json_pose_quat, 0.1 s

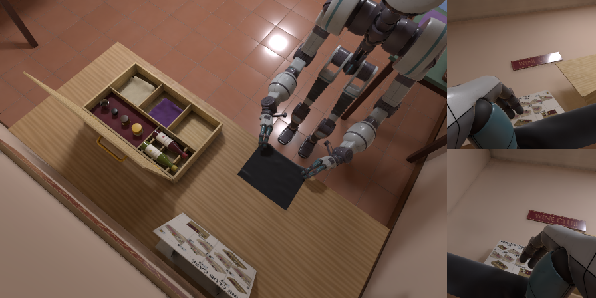R 625 -146 816, 81 41 -43, 47 -1 88, 79, tips 22 7 153, 30 107 155, 6 107 154. L 630 108 815, 79 -44 -42, -47 1 -88, 76, tips 21 -11 153, 29 -106 154, 6 -109 154. Base. Camera 1333 -40 2197, -37 -17 -91, -58 81 8
{"right": {"position": [0.625, -0.146, 0.816], "rotation": [0.229, 0.520, 0.665, 0.484], "gripper": 0.079, "thumb": [0.022, 0.007, 0.153], "index": [0.030, 0.107, 0.155], "middle": [0.006, 0.107, 0.154]}, "left": {"position": [0.630, 0.108, 0.815], "rotation": [0.221, -0.507, 0.674, -0.489], "gripper": 0.076, "thumb": [0.021, -0.011, 0.153], "index": [0.029, -0.106, 0.154], "middle": [0.006, -0.109, 0.154]}, "base": [0.000, 0.000, 0.000]}

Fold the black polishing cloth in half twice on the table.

{"right": {"position": [0.619, -0.146, 0.818], "gripper": 0.071, "thumb": [0.022, 0.009, 0.153], "index": [0.030, 0.105, 0.155], "middle": [0.006, 0.105, 0.154]}, "left": {"position": [0.624, 0.108, 0.817], "gripper": 0.072, "thumb": [0.021, -0.012, 0.153], "index": [0.029, -0.104, 0.154], "middle": [0.006, -0.104, 0.154]}}
